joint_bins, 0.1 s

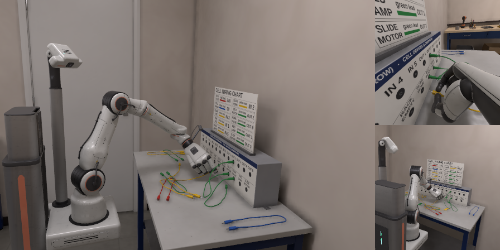R joints -20 17 105 -80 73 142, 697 20 46, 62 -7 -78, -12 -99 -1, 0, tips 22 53 154, 26 78 157, 9 64 89, -15 62 79, -32 60 72. Torso joints 284. Base. Camera 37 -1193 573, 37 91 -20, 93 -37 4

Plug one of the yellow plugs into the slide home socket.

130 131 120 135 133 112 1 128 128 128 128 128 128 128 128 128 128 128 128 128 128 128 128 128 128 128
